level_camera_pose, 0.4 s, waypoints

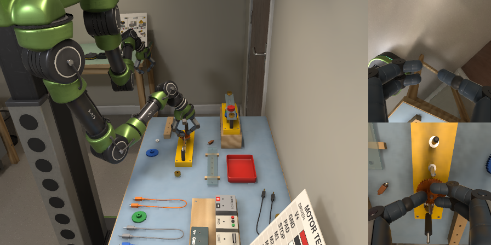R -35 780 1199, -1 100 1, -100 -1 -7, 6, tips 0 -12 129, 12 9 132, -12 14 131. L -267 710 1789, 0 100 0, 89 0 46, 22, tips 0 20 130, 12 -19 130, -12 -19 131. Base. Camera 851, -3 51 86, 100 5 0
R491695550499600501400499493006t500500500i500500500m500500500 L433678697500600500589500546022t500500500i500500500m500500500 B500500500

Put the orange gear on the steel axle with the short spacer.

R491698550499600501400499493000t500502499i500498499m500495497
